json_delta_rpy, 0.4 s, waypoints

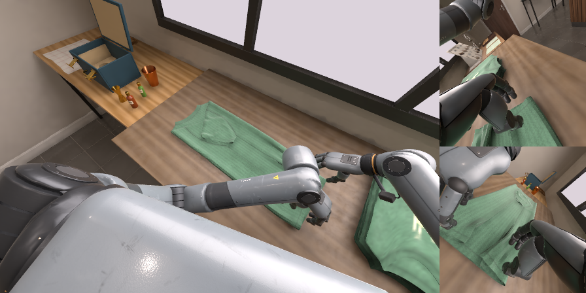R 447 -250 68, 0 0 -100, 30 96 0, 39, tips 17 19 123, 26 75 125, 6 75 125, -15 75 121. L 294 -195 69, 0 0 -100, 30 96 0, 39, tips 17 -19 123, 26 -75 125, 6 -75 124, -15 -75 121. Base. Head 20 58. Camera 115 23 615, 50 18 -85, 34 -94 0

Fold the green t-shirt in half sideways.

{"right": {"position": {"x": -1.1, "y": -3.0, "z": -0.3}, "rotation": {"roll": 0.0, "pitch": 0.0, "yaw": -0.4}, "thumb": {"thumb_x": 0.1, "thumb_y": 0.3, "thumb_z": 0.1}, "index": {"index_x": -0.1, "index_y": 0.1, "index_z": 0.0}, "middle": {"middle_x": 0.0, "middle_y": -0.1, "middle_z": 0.0}, "ring": {"ring_x": -0.4, "ring_y": 0.6, "ring_z": 0.0}}, "left": {"position": {"x": -0.6, "y": -1.3, "z": 0.0}, "rotation": {"roll": 0.0, "pitch": 0.0, "yaw": -0.3}, "thumb": {"thumb_x": 0.1, "thumb_y": 0.3, "thumb_z": 0.0}, "index": {"index_x": -0.2, "index_y": -0.2, "index_z": 0.0}, "middle": {"middle_x": 0.0, "middle_y": -0.1, "middle_z": 0.0}, "ring": {"ring_x": 0.1, "ring_y": -0.4, "ring_z": -0.1}}, "head": {"pan": -0.1, "tilt": 0.0}}
